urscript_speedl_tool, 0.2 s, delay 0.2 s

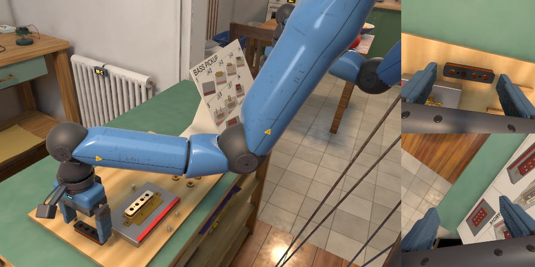R 283 410 993, 0 100 0, -95 0 -31, 94. L -223 545 453, 0 100 0, -88 0 47, 94. Base. Camera 598, 3 54 84, 100 -5 0

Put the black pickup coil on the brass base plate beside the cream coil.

speedl(in_tool([0.000, 0.000, 0.000, 0.00, 0.00, 0.00]), a=5) # right
rq_move(0) # right
speedl(in_tool([-0.002, 0.007, 0.052, 0.00, 0.00, 0.00]), a=5) # left
rq_move(0) # left
set_base([0.000, 0.000, 0.00])
